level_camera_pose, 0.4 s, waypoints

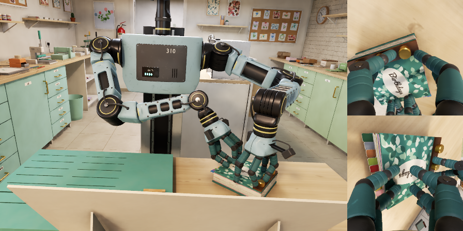R 205 381 673, 51 76 -39, 61 -64 -46, 14, tips 19 -15 131, 19 15 131, -19 15 131, -19 -15 132. L 252 381 582, -1 100 0, -86 -1 -50, 26, tips 19 21 131, 19 -21 131, -19 -56 131, -19 56 131. Base. Camera 441, 1 33 94, 100 -4 0
R551595418551576461561436454014t500500500i500500500m500500500r500500500 L563595396499600500414499450026t500500500i500500500m500500500r500500500 B500500500

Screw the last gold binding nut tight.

R551598418551577461561436453028t499487503m500499500r500479503 L562595394499600500440500420026t500501500
